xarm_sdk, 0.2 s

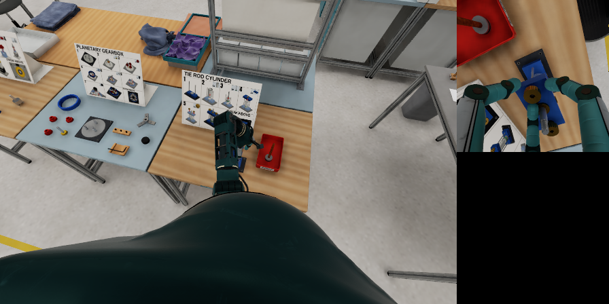R 545 56 956, 0 -1 -100, -55 84 0, 42, tips 0 -29 153, 25 15 152, -25 14 153. Base. Camera 95 14 1720, 48 11 -87, 21 -98 0
arm.set_servo_cartesian([545.4, 56.4, 955.9, -179.7, -0.2, -146.8])
arm.set_gripper_position(239)
arm.move_thumb(0.0, -29.1, 152.8)
arm.move_index(25.3, 14.6, 152.2)
arm.move_middle(-25.1, 14.5, 152.7)
base.move(0.0, 0.0, 0.0)

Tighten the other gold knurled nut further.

arm.set_servo_cartesian([545.5, 56.5, 955.4, -179.7, -0.2, -146.8])
arm.set_gripper_position(243)
arm.move_thumb(0.0, -29.1, 152.9)
arm.move_index(25.7, 14.8, 152.3)
arm.move_middle(-25.0, 15.0, 152.7)
base.move(-0.1, 0.0, 0.0)
